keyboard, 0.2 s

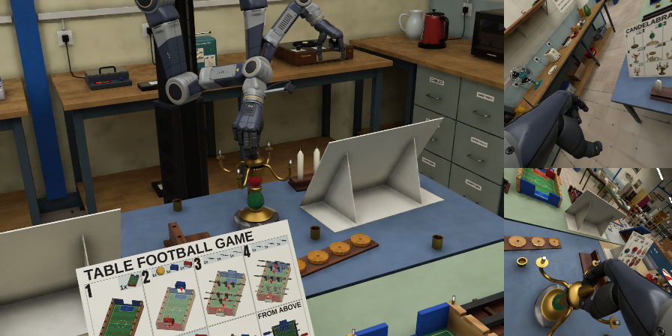R -11 586 1505, 0 100 0, -28 0 -96, 19, tips 14 29 124, 24 64 126, 7 63 125, -10 40 60, -21 40 54. L 282 444 2091, 0 100 0, -96 1 29, 43, tips 15 -7 124, 15 -87 126, 6 -44 74, -10 -40 66, -21 -39 60. Base. Camera 811, -1 39 92, 100 3 0

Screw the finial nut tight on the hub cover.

R> e9 x15 ring 0 1 -1 little 0 1 -1
